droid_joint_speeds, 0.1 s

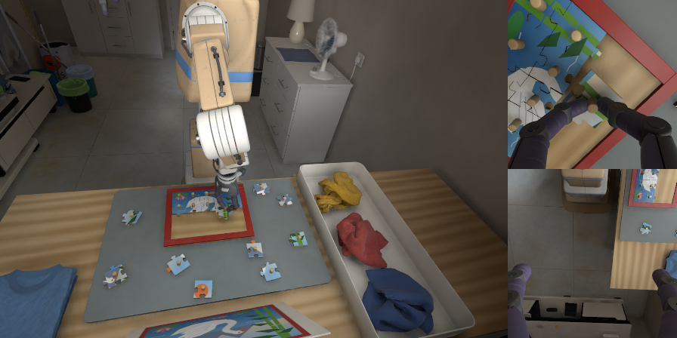R joints 164 -19 -132 72 7 83 147, 279 54 616, 0 0 -100, 0 100 0, 126, tips 0 -74 146, 0 74 147. L joints -6 79 -99 124 20 -44 30, -25 396 78, -1 0 -100, -66 75 0, 7, tips 0 12 145, 0 -11 146. Torso joints 670. Base. Camera 59 970 805, -21 -71 -68, -98 19 10

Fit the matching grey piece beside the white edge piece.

[0.00, 0.00, 0.00, -0.01, 0.00, 0.00, 0.00, 0.00, 0.000, 0.000, 0.000, 0.000, 0.000, 0.000, -0.27, -0.24, -0.32, -0.16, 0.79, 0.09, -0.17, 1.00, 0.000, 0.000, 0.000, 0.000, 0.000, 0.000, -0.001, 0.000, 0.000, 0.00]
